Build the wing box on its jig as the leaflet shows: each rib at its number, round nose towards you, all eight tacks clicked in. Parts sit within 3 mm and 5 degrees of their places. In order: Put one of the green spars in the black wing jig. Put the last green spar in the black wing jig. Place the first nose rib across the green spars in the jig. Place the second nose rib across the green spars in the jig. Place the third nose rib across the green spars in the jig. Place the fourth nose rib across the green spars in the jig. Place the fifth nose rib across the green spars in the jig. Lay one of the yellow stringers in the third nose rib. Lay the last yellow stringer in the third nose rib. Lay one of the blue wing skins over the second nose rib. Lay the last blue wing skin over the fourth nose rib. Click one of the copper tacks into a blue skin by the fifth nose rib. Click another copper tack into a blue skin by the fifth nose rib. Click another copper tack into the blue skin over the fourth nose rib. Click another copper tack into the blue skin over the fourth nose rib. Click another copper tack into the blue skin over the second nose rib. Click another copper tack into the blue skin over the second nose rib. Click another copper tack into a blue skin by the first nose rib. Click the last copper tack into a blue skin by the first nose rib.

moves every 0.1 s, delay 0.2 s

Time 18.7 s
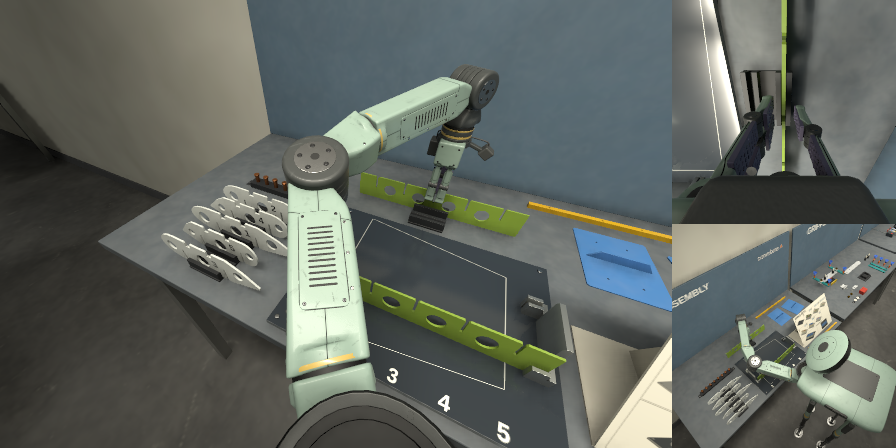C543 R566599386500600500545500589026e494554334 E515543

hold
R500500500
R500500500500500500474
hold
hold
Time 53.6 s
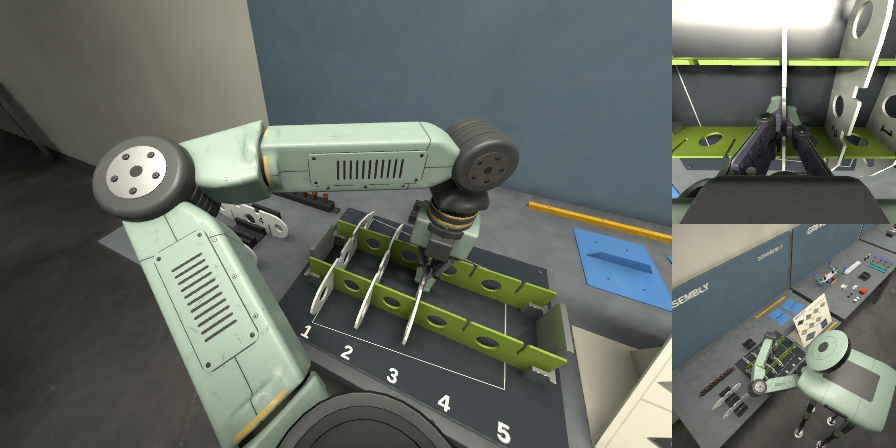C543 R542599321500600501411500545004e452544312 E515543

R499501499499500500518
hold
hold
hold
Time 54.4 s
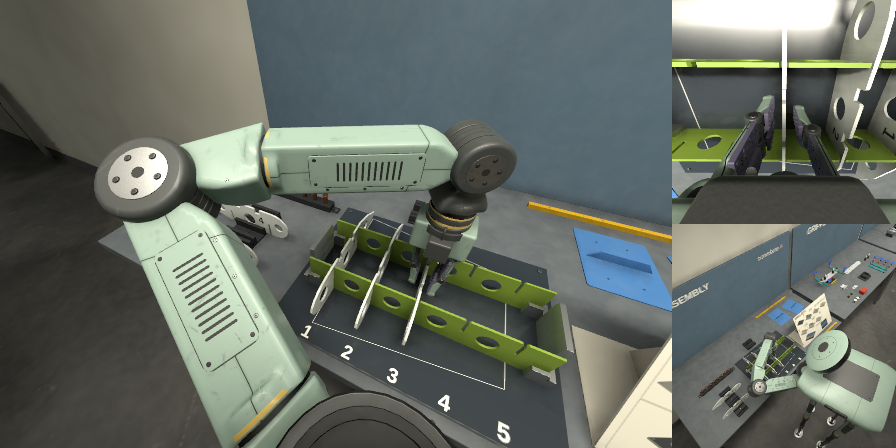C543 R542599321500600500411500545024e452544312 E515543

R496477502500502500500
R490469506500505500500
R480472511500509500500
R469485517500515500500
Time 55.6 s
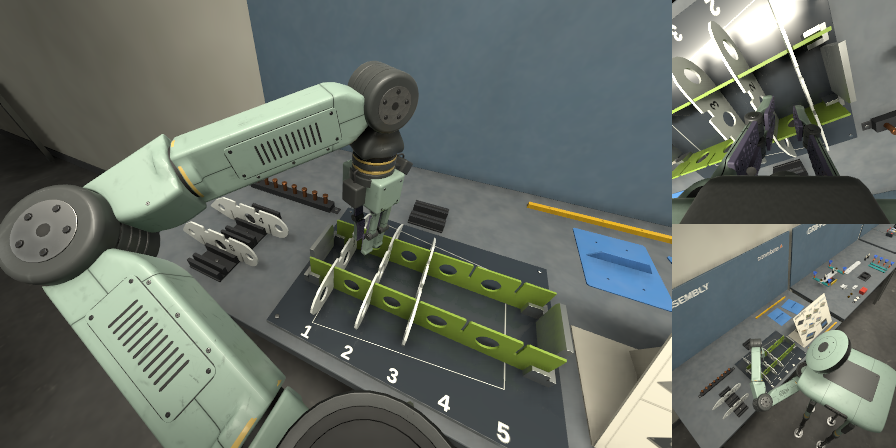C543 R512587337501600499441501581024e435550297 E515543

R460501521500519501500e491501485
R459500522500520501500e492499485
R460500521500520500500e494498487
R459500522501520500500e494503490
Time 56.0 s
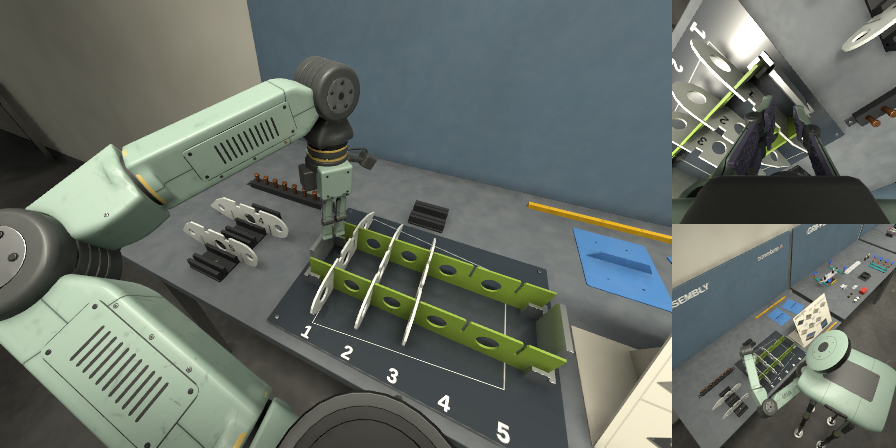C543 R495587346500600500466500594024e430550289 E515543

R459500522501519500500e496501492
R460501522501519501500e498496492
R460500521501520501500e499499497
R460500521500520500500e499504501
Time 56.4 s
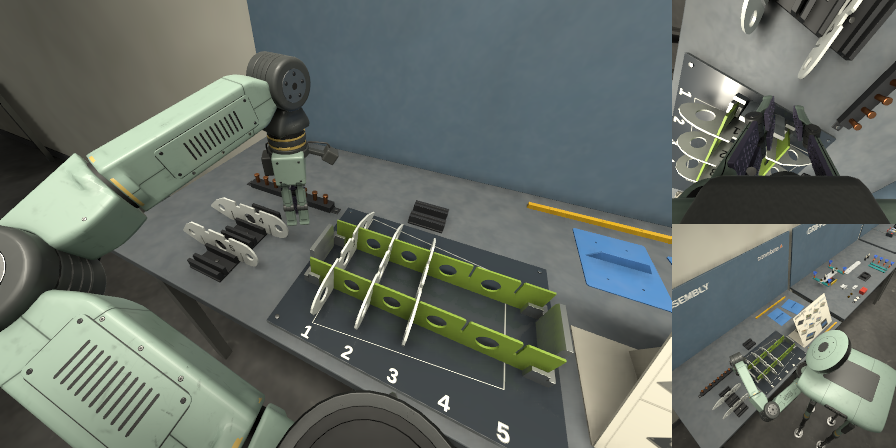C543 R478587355501600500493500600024e427551284 E515543

R459501522500519500500e502496501
R461501521501518501500e503495502
R464500519501517501500e502500505
R470502517501515501500
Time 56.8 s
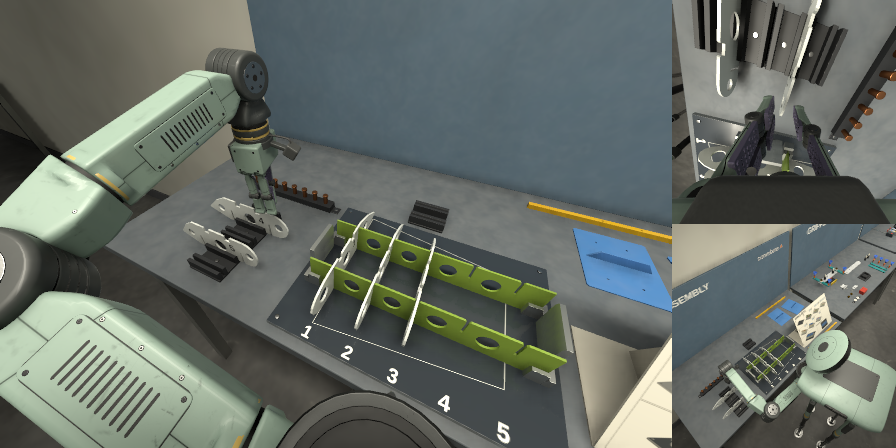C543 R462588364501600499521501598024e427551284 E515543

R478505512500511501500
R487507508500508501500
R494506504
R498503502501501500500
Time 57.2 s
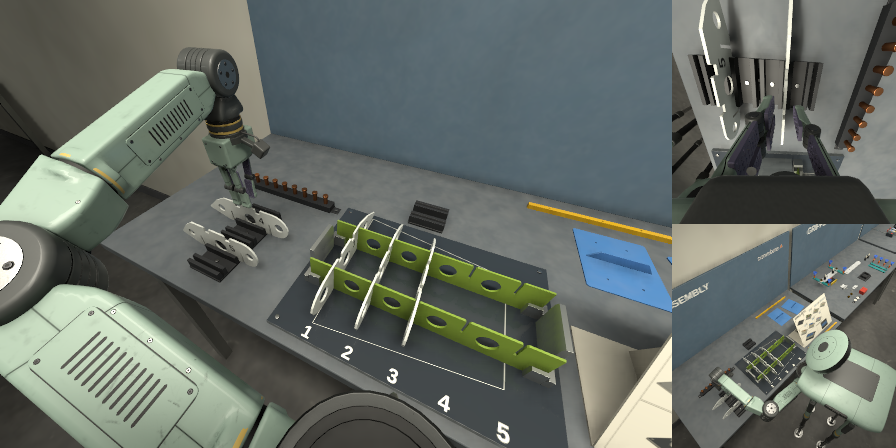C543 R448589371500600499541500591024e428552286 E515543

hold
hold
hold
R500507500
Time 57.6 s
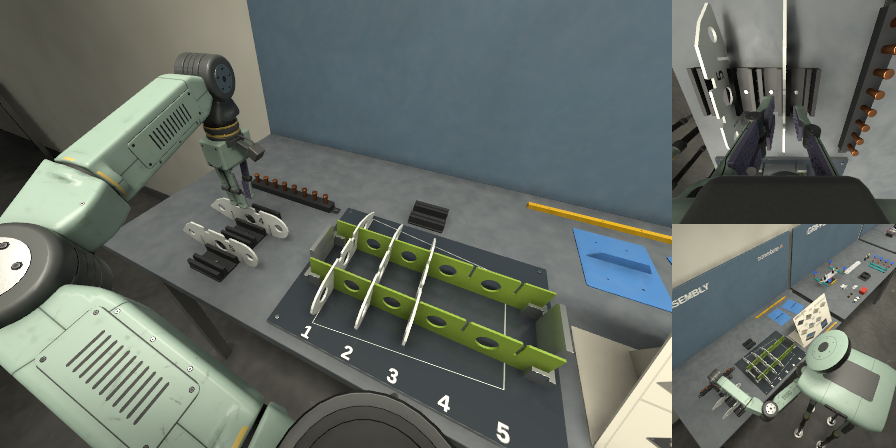C543 R447590372500600500544500590024e428553287 E515543

R500514500
R500520500
R501520500
R501517500
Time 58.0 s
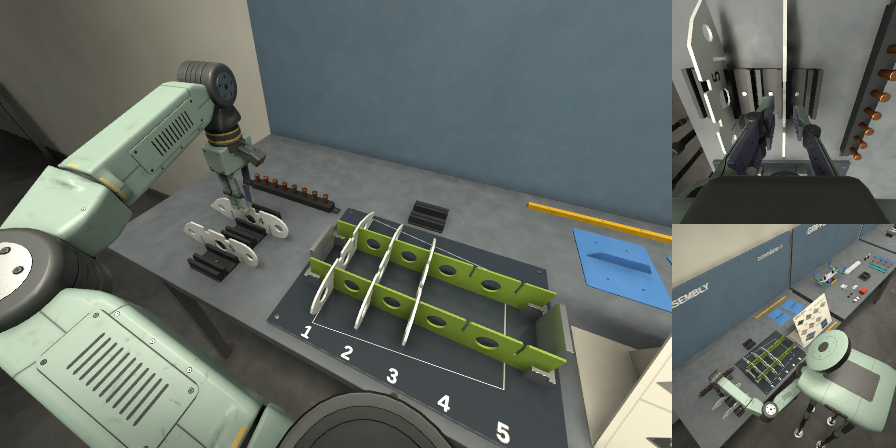C543 R447594372500600500544500590024e427554286 E515543

R500512500
R500506500
hold
hold
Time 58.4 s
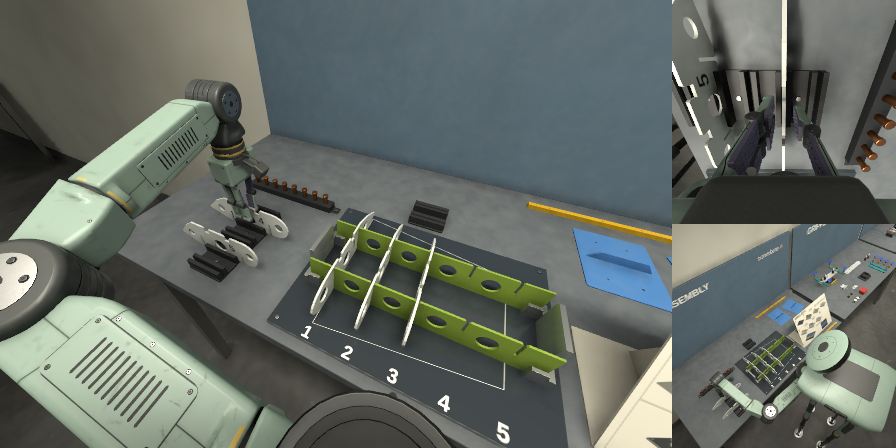C543 R447600372500600500544500590024e426558286 E515543

R500500500500500500476
hold
hold
hold
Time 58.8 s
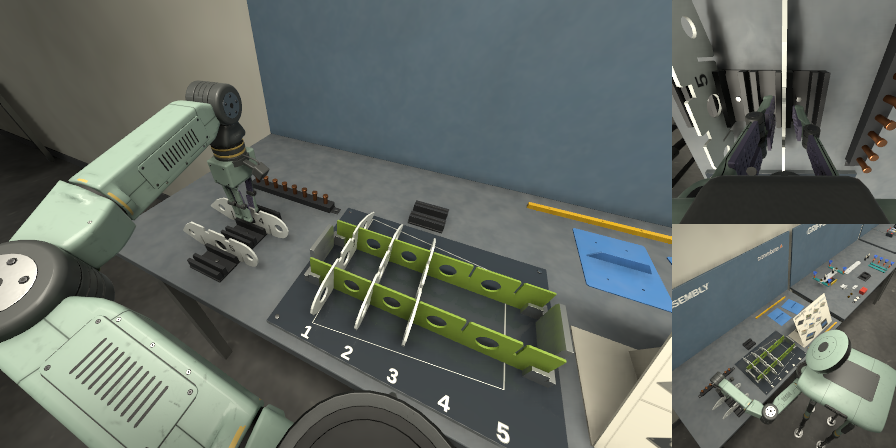C543 R447601372500600500544500590020e426558286 E515543

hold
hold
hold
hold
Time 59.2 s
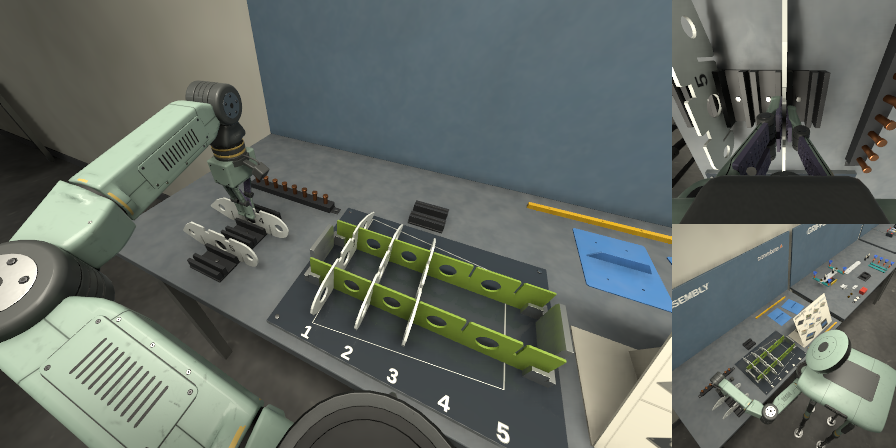C543 R447601372500600500544500590004e426558286 E515543

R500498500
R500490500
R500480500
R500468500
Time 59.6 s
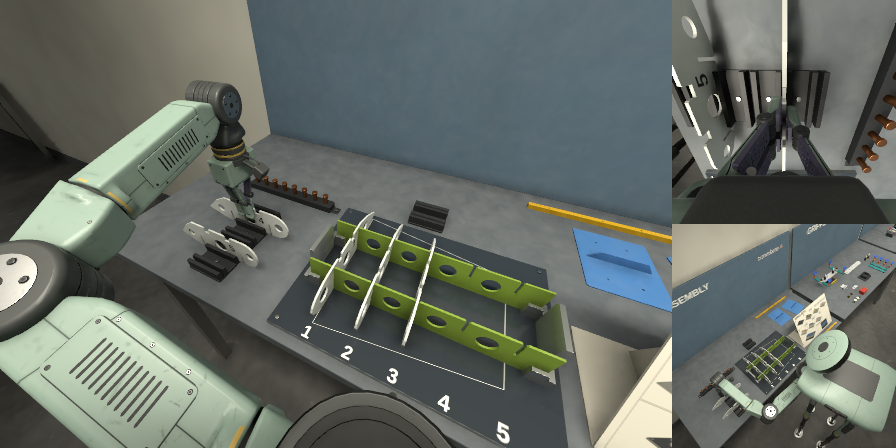C543 R447600372500600500544500590004e426558286 E515543

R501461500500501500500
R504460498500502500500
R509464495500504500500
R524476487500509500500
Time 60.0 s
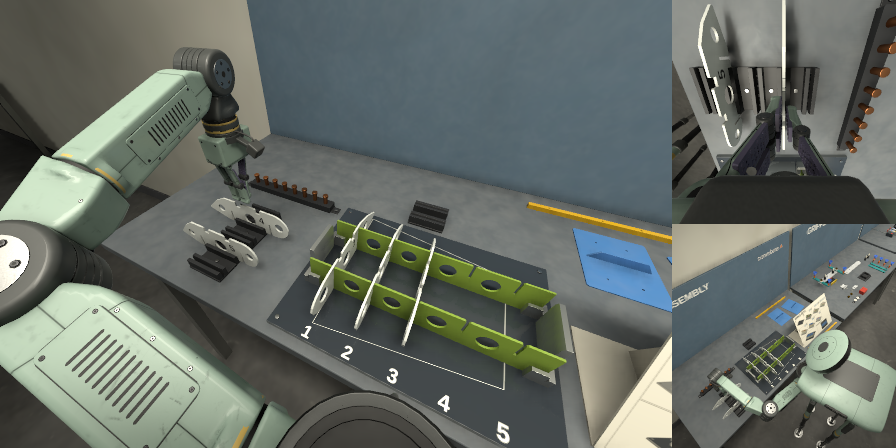C543 R447586372500600500545500589003e428552287 E515543

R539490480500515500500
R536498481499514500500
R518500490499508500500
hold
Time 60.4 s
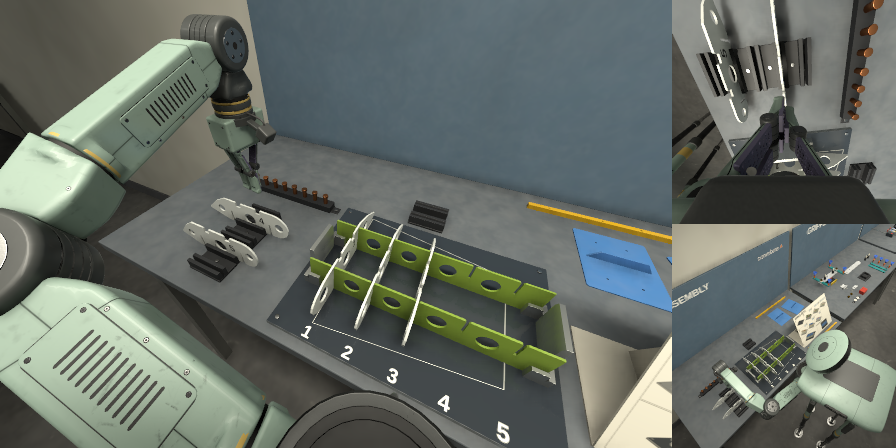C543 R459578366500600501558499581000e429547286 E515543

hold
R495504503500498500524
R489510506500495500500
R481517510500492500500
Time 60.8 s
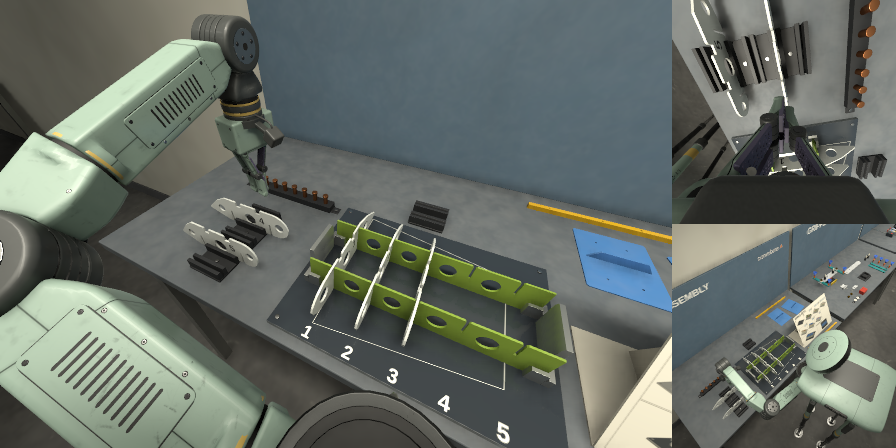C543 R461578364500600500561500579000e429547285 E515543

R476521513500491500500
R476521513500490500500
R479519511500491500500
R485513507500494500500
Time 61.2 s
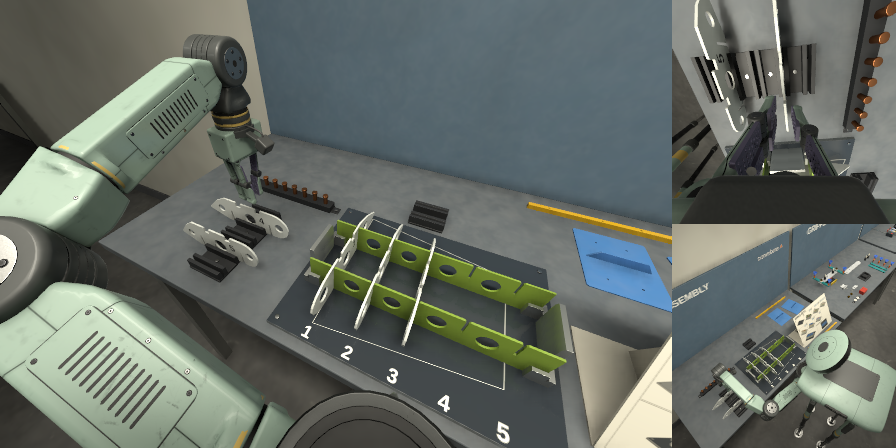C543 R453585369500600500552500585023e428550286 E515543

R490508505501497500500
R495504503
R498501501500499501500
hold
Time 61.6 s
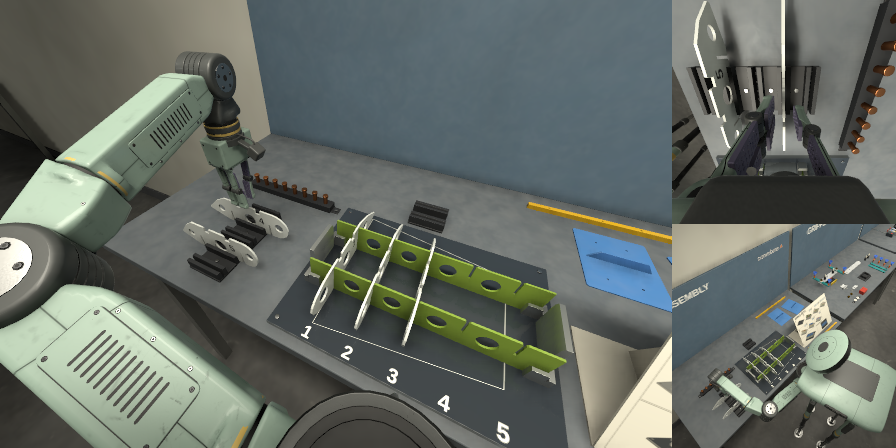C543 R447590372501600500545500589024e428553287 E515543

hold
R500507500
R500514500
R500520499
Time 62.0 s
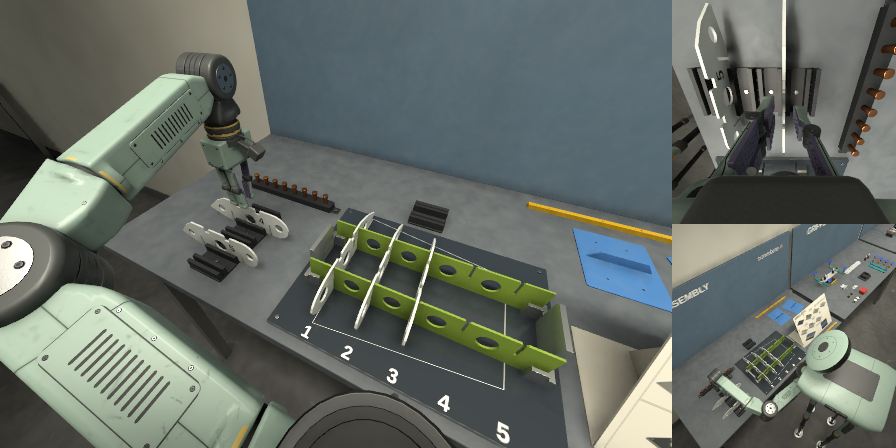C543 R447590372500600500545500589024e428553287 E515543

R500520499
R500517500
R501512500
R501506500
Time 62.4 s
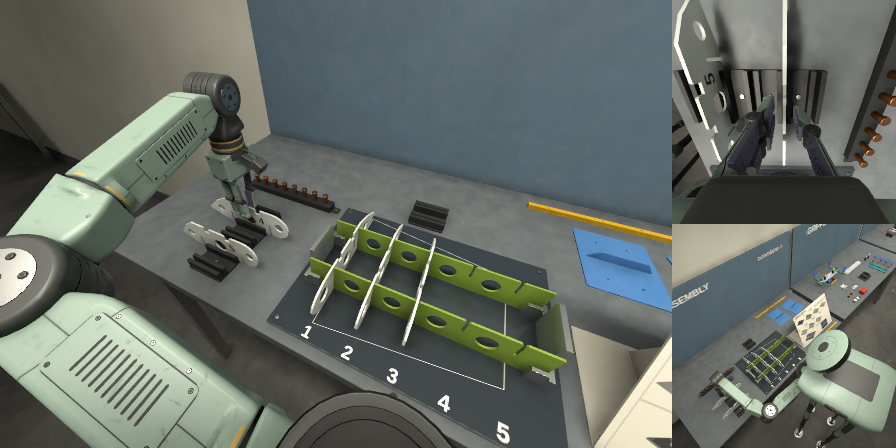C543 R447598372500600500545501589024e426556286 E515543

hold
hold
R500500500501500499476
hold
R500500500500500500500
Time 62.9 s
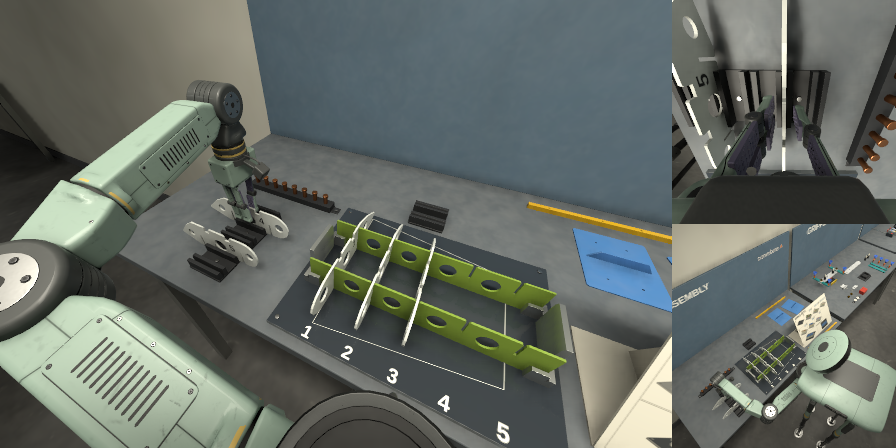C543 R447600372500600500545500589024e426558286 E515543

hold
hold
hold
hold
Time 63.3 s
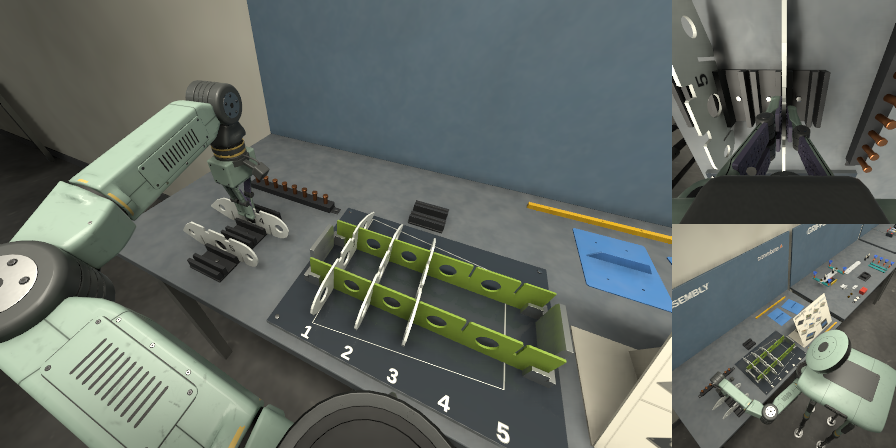C543 R447600372500600500545500589004e426558286 E515543

hold
hold
hold
R499495500
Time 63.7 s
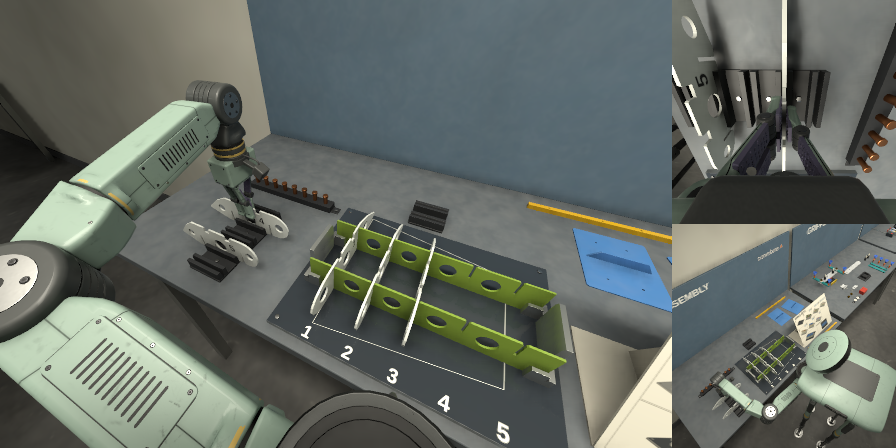C543 R447600372500600500545500589004e426558286 E515543

R499486500
R500474500
R501464500
R503460499500501500500
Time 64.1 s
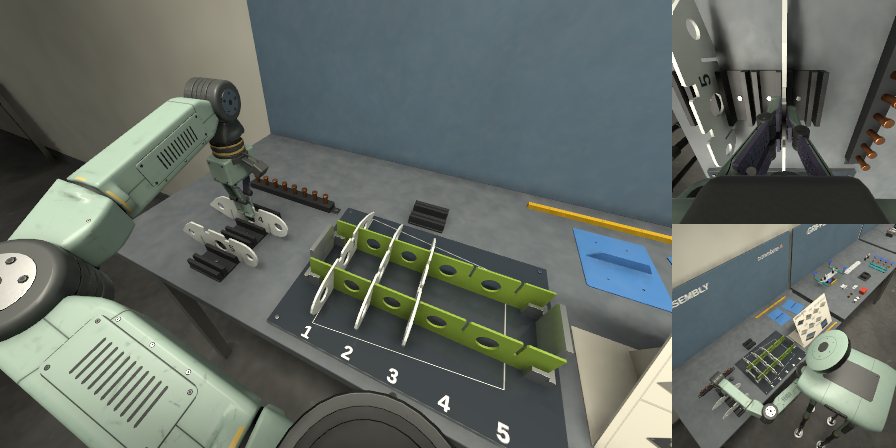C543 R447598372500600500545500589004e426557286 E515543

R505460497500502500500
R516469491500506500500
R532483483500513500500
R544495477500518500500
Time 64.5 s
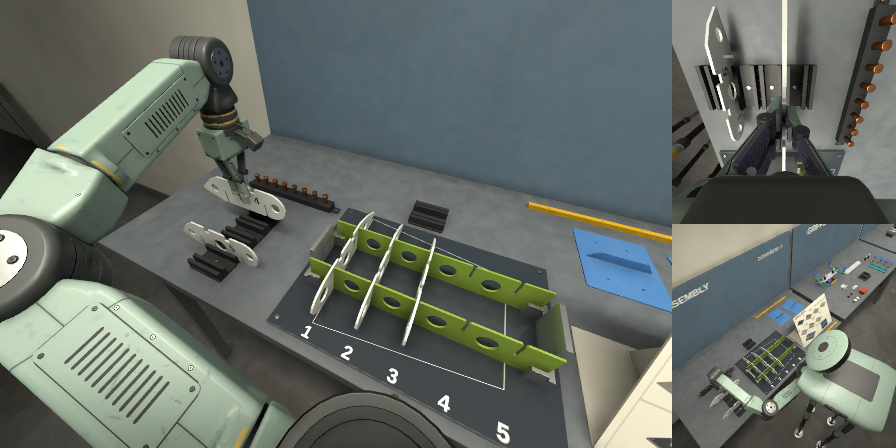C543 R448583371500600500546500589004e429550287 E515543

R548498474499519500500
R549499474499520500500
R550500474499520499500
R550501474499520499500
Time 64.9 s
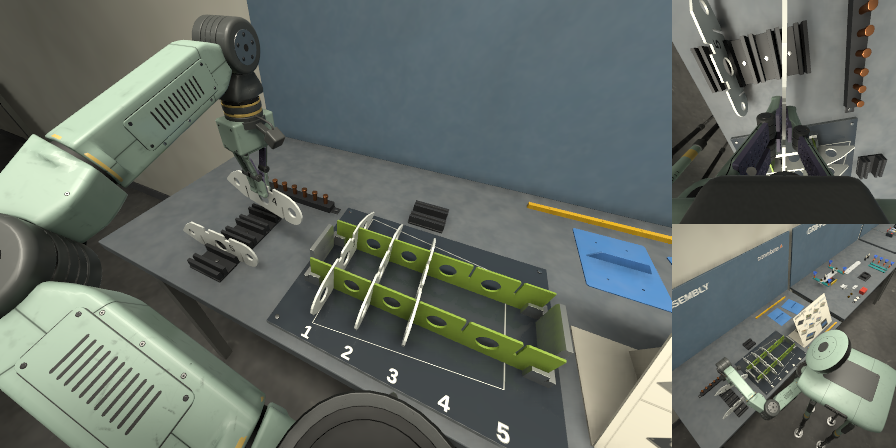C543 R464578363500600501564500577004e429547285 E515543

R551501473499520499500
R551500473499520500500e507497511
R551500474499520500500e509495513
R549500475499520499500e510496515
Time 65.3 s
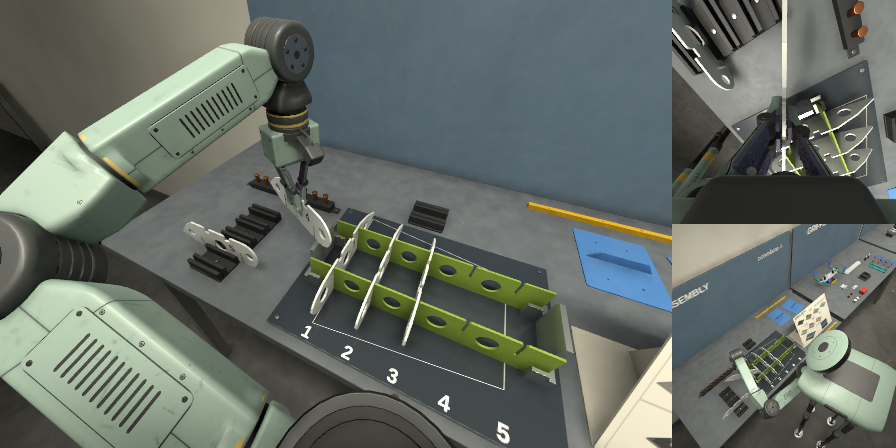C543 R484578352500600501583500555004e430548287 E515543

R550500474499520499500e512497518
R550500474500520499500e515496521
R550500474500520499500e519494523
R551500474499520499500
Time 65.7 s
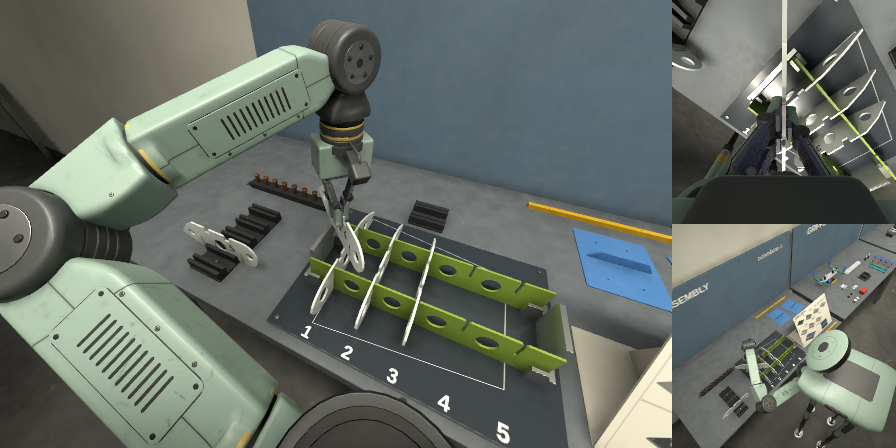C543 R505578341499600500596500529004e434545293 E515543

R550500474499520499500
R549500474500520500500
R550500474500520500500e533490526
R550500474500520499500e537489525
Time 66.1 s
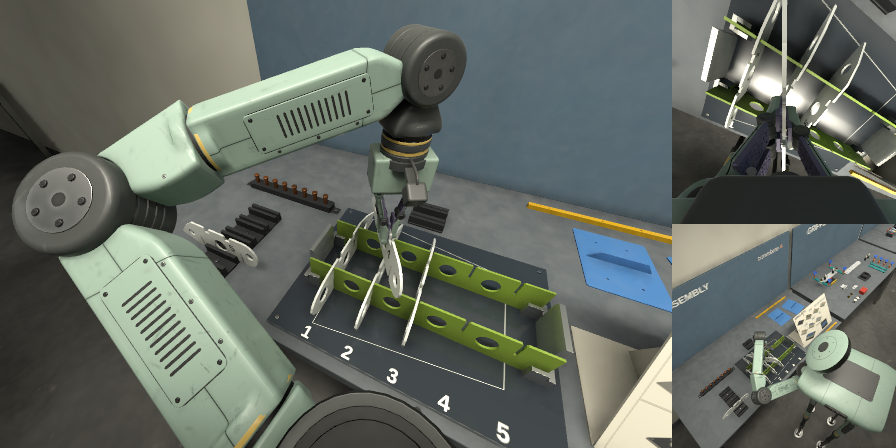C543 R526578330500600500600500501004e444543303 E515543

R548500475499519499500e538491524
R545500477499518499500e538492522
R538501481500515499500e536497520
R528503486500511499500e528507520
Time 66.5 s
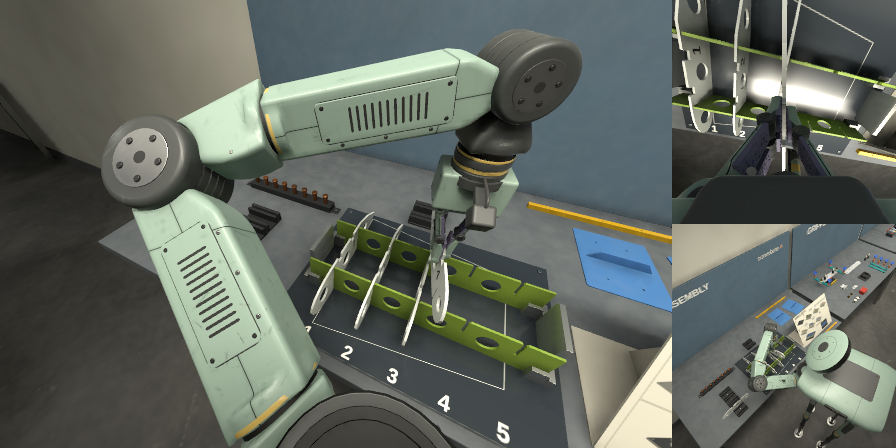C543 R546578319500600500596501473004e459538314 E515543

R517506491500507499500e520513517
R509506495e511511511
R504503498500501500500
hold
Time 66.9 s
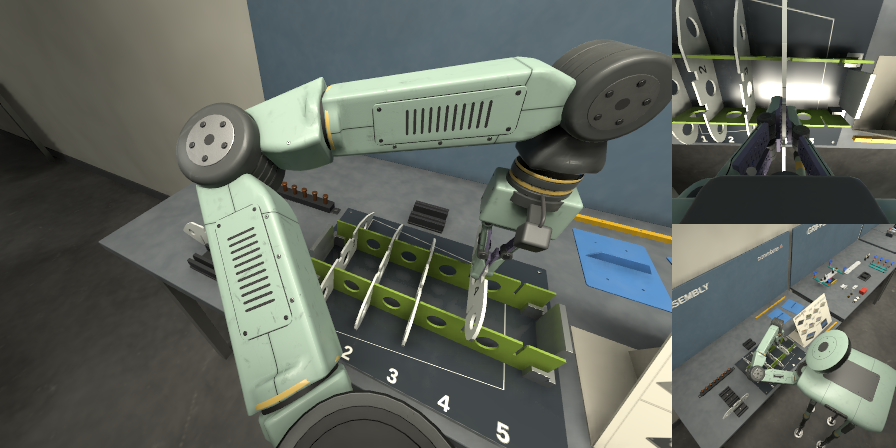C543 R559579313500600500590500456004e471539322 E515543

hold
hold
R500508500
R500516501
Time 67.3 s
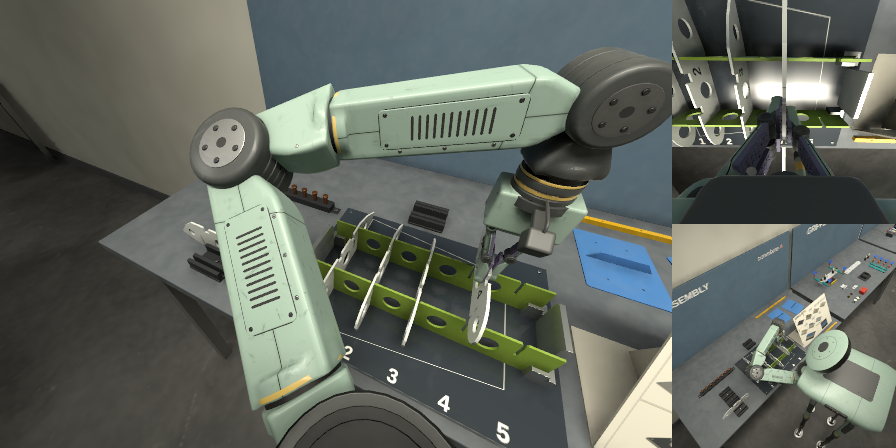C543 R560580312500600500590500456004e473541323 E515543

R500523501
R500524500
R500522500
R499519500
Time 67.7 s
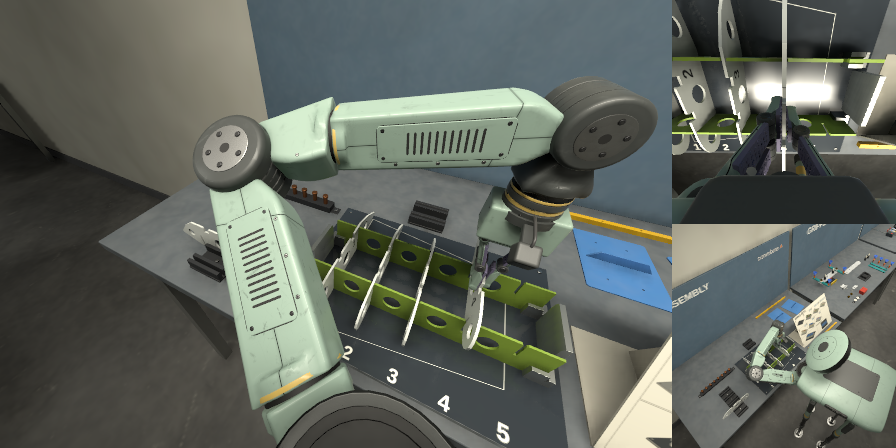C543 R560587313500600500590500456004e472543324 E515543

R500518500
R500518500
R500515500
R500512500
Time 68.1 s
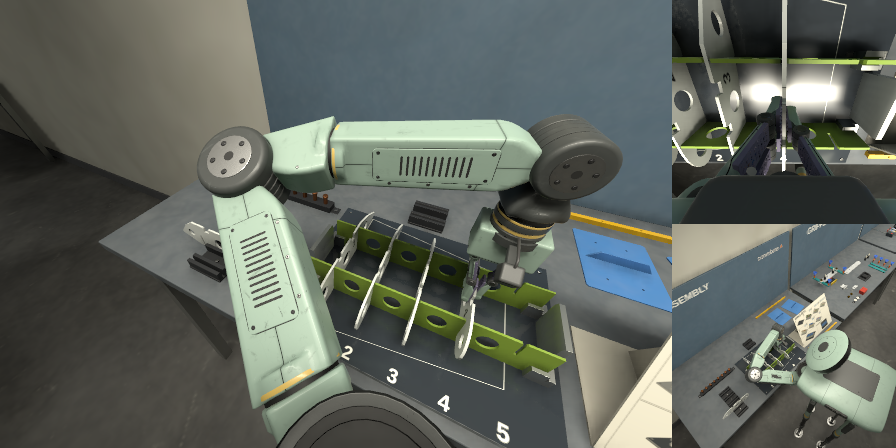C543 R560596312500600500590500456004e471547326 E515543

hold
R500502500
hold
hold
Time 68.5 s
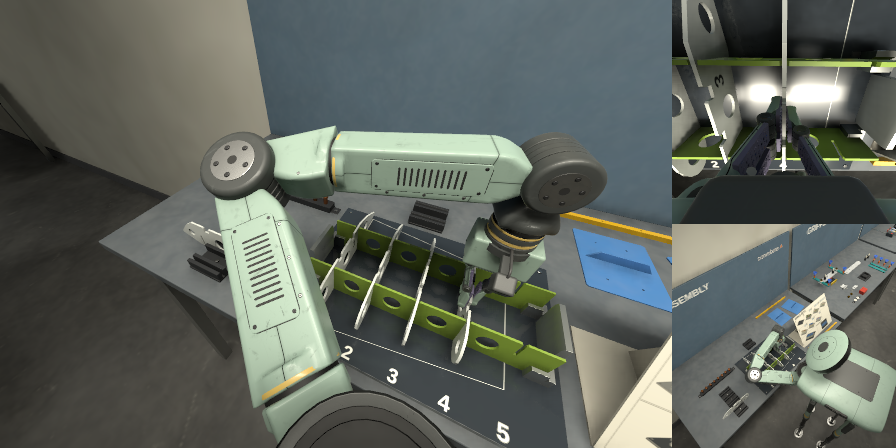C543 R560600312500600500590500456004e471549327 E515543

R500501501500500500518
hold
hold
hold
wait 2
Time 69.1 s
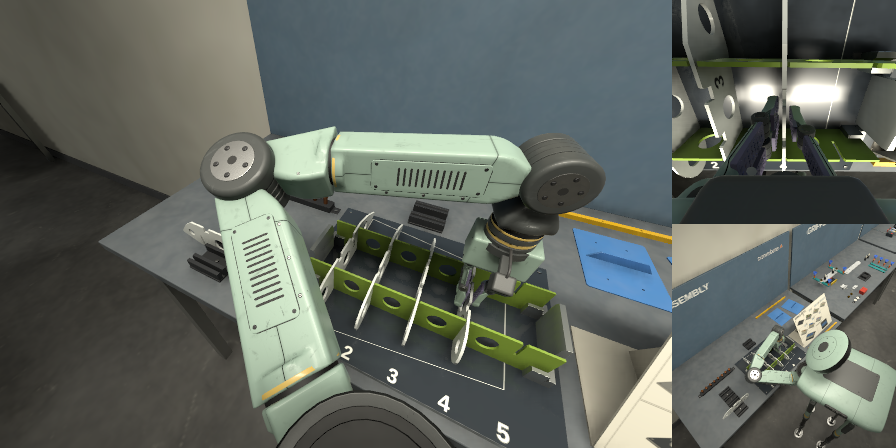C543 R560600313500600500590500456017e471549326 E515543

R500495500
R500487500
R495477501500499500500
R487469503500496500500
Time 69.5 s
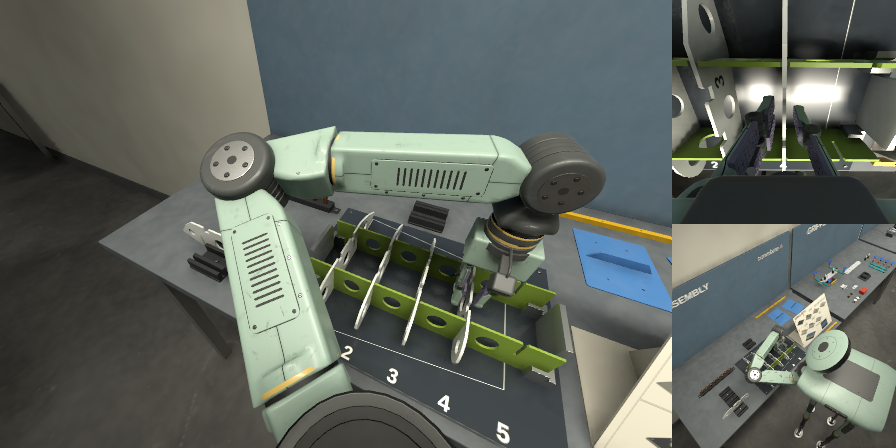C543 R560599313500600500590500456024e471549326 E515543

R474472508500490500500e474489482
R460485512500485500500
R449496515500482500500
R447501515500481500500
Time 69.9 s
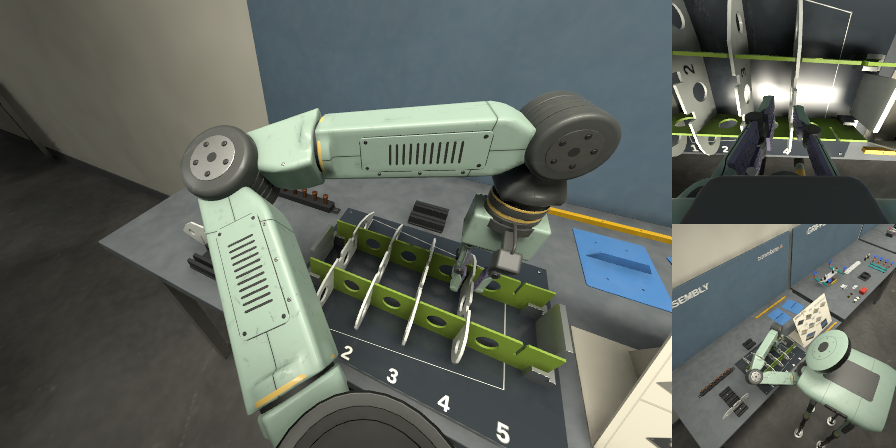C543 R554588314500600500592500462024e466545322 E515543

R447501516500481501500
R448500515499481501500e459507463
R448500515499481501500e462494453
R446501516500480501500e465494450
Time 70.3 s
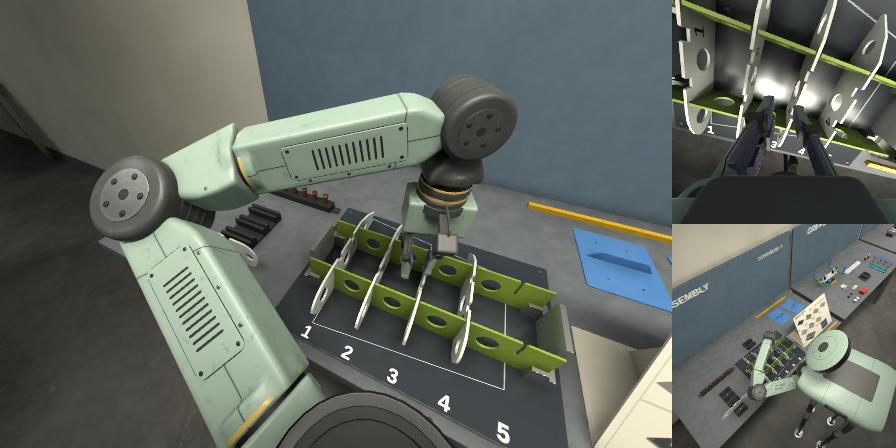C543 R533587321501600501599499488024e446550310 E515543

R447501516500481501500e471502457
R446501516500480500500e475506459
R447500516500480501500e480494455
R447500515500481501500e486491458
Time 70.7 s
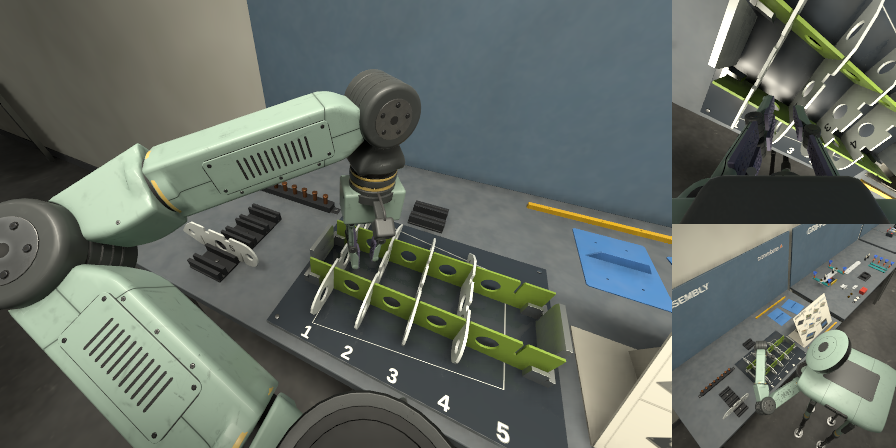C543 R510587327501600500599499516024e431550291 E515543

R447500516500481501500e489497466
R447501516500481501500e490504473
R447500516501481501500e492504477
R448500516501481501500e494503480
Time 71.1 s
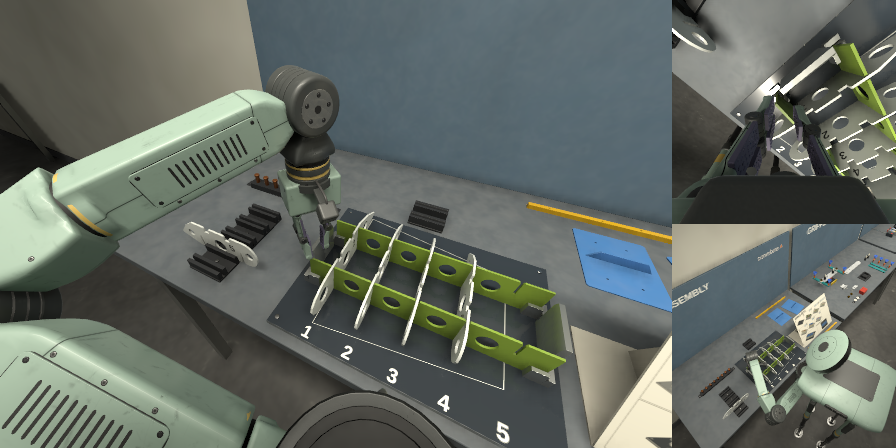C543 R488588334501600499590499543024e424549274 E515543

R447500516500480501500
R447501517500480501500
R447500516500481501500
R449500515501482501500
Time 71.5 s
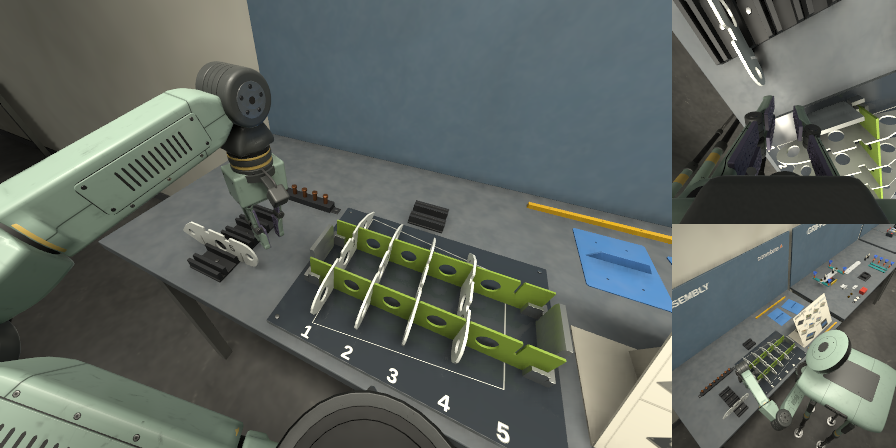C543 R466587340501600500575500566024e421551266 E515543

R453501514501483501500
R461503513500485501500
R472505510500489501500
R483507507501493501500
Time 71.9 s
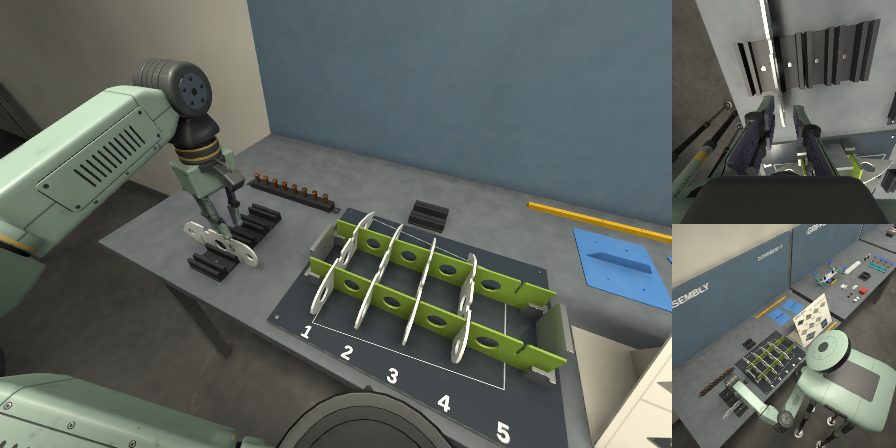C543 R444588346501600500555500584024e420552263 E515543

R491506503
R497503501500499500500
hold
hold
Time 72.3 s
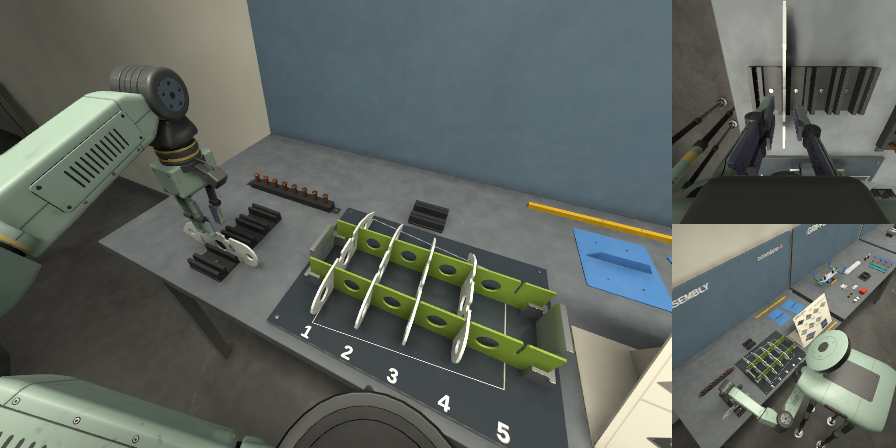C543 R436590349500600500545500589024e420553263 E515543

hold
R500506501
R500513501
R501519500
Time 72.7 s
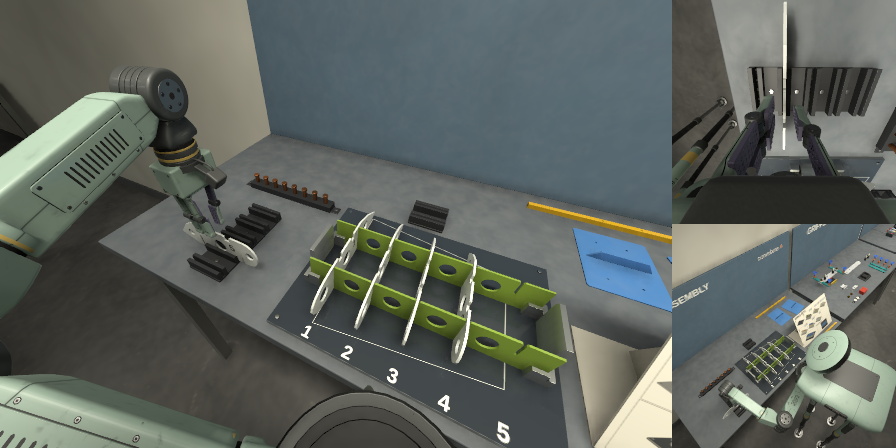C543 R436590349500600500544500590024e420553264 E515543

R501520500
R501517500
R500512500
R500506500
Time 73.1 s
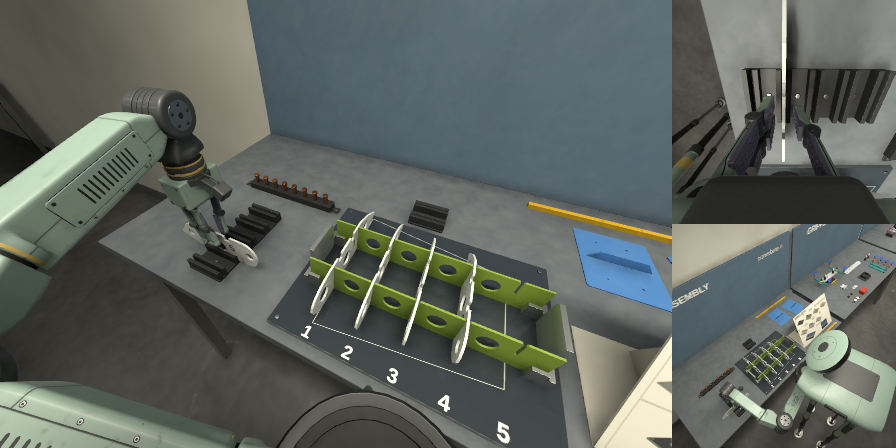C543 R436598349500600500544500590024e419556263 E515543

hold
hold
R500500500500500500476
hold
hold
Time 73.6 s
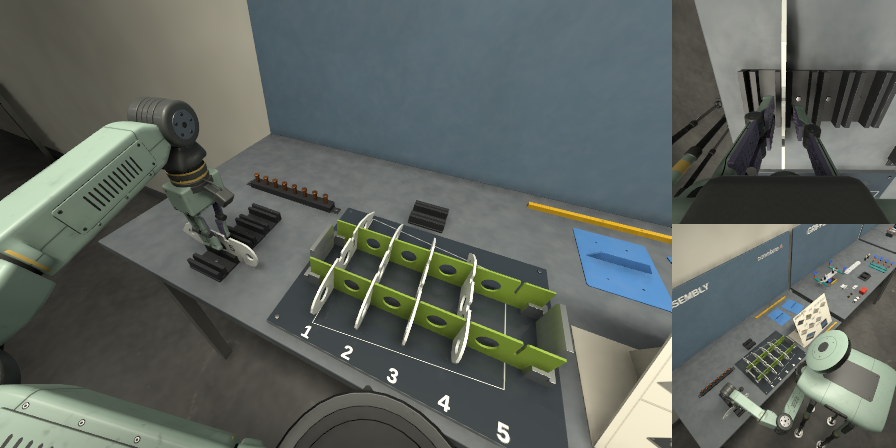C543 R436600349500600500545500590024e419558263 E515543

hold
hold
hold
hold
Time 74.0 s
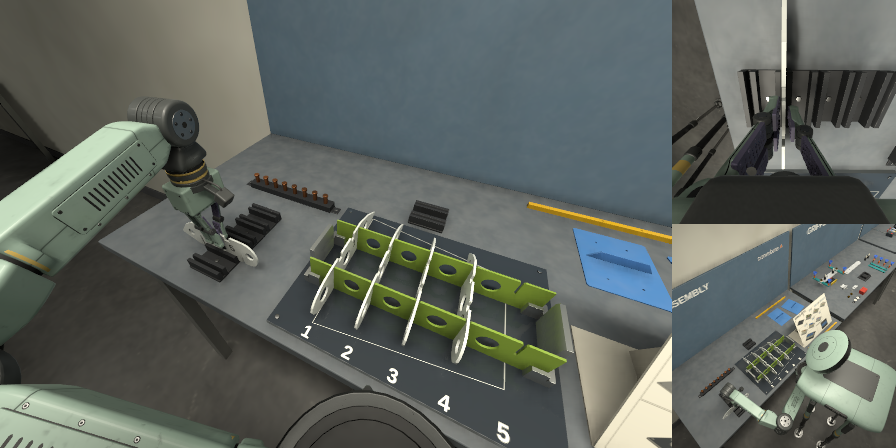C543 R436600349500600500544500590005e419558263 E515543

hold
hold
hold
R500498500
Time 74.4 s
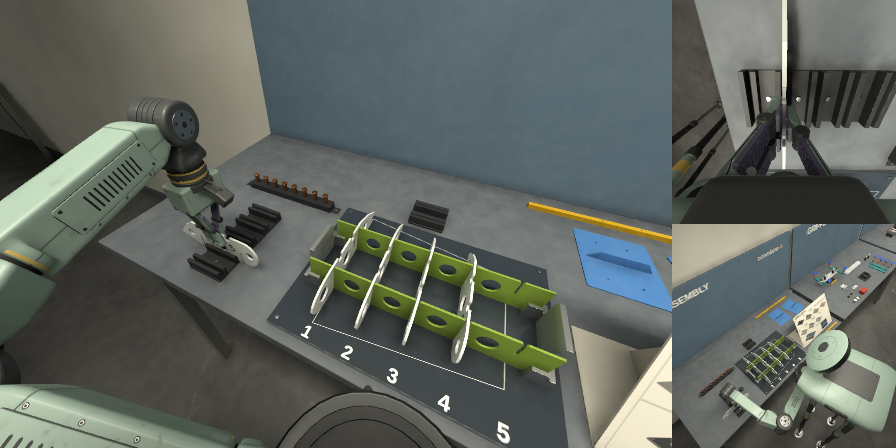C543 R436600349500600500545500590004e419558263 E515543

R500491500
R500481500
R500470500
R501463500e507478503
